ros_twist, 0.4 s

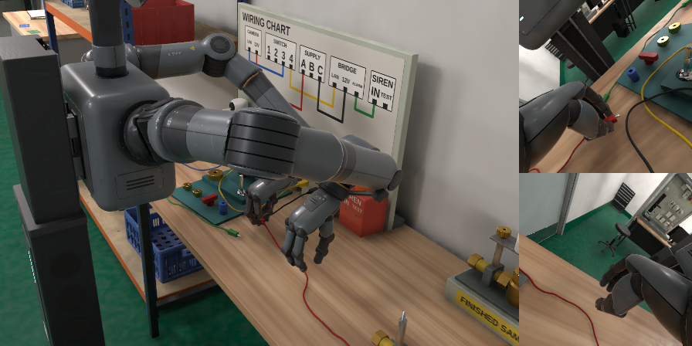R 297 -384 127, 0 -4 -100, -100 3 0, 22, tips 17 27 124, 25 67 124, 6 66 124, -13 40 66. L 369 -74 38, 0 1 -100, 99 -12 0, 7, tips 16 -34 124, 24 -57 125, 6 -59 125, -13 -41 62. Base. Camera -228 -1070 747, 46 77 -45, 86 -50 2

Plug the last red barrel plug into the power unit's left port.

right_twist: {linear: {x: 0.000, y: 0.000, z: 0.000}, angular: {x: 0.00, y: 0.00, z: 0.00}}
right_gripper: {position: 0.022}
right_thumb: {thumb_x: 0.000, thumb_y: 0.000, thumb_z: 0.000}
right_index: {index_x: 0.000, index_y: 0.000, index_z: 0.000}
right_middle: {middle_x: 0.000, middle_y: 0.000, middle_z: 0.000}
right_ring: {ring_x: 0.000, ring_y: 0.000, ring_z: 0.000}
left_twist: {linear: {x: -0.046, y: 0.090, z: 0.153}, angular: {x: -0.01, y: -0.01, z: -0.01}}
left_gripper: {position: 0.000}
left_thumb: {thumb_x: 0.000, thumb_y: 0.000, thumb_z: 0.000}
left_index: {index_x: 0.000, index_y: 0.000, index_z: 0.000}
left_middle: {middle_x: 0.000, middle_y: 0.000, middle_z: 0.000}
left_ring: {ring_x: 0.000, ring_y: 0.000, ring_z: -0.008}
cmd_vel: {linear: {x: 0.000, y: 0.000}, angular: {z: 0.000}}
